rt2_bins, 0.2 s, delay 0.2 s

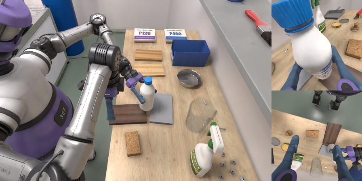R 439 -77 294, 0 0 -100, 0 100 0, 100. L 577 92 143, 68 -61 -42, -67 -75 0, 73. Camera 532 -440 779, -2 66 -75, 100 3 0

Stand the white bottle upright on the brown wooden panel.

0 128 128 128 128 128 128 0 108 121 124 129 128 119 115
